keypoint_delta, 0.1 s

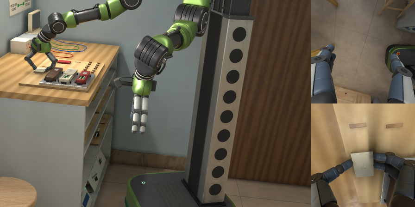R -467 600 2041, 2 100 0, 100 -2 -5, 42, tips 0 -30 129, 12 29 130, -12 29 130. L -11 516 1302, -7 99 -10, -14 9 99, 126, tips 0 75 145, 12 -74 147, -12 -74 147. Base. Camera 1413, 3 33 94, 100 -10 0

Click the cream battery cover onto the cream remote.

R500496500505500500496500500t500502500i500500500m500500500 L500500500 B500500500
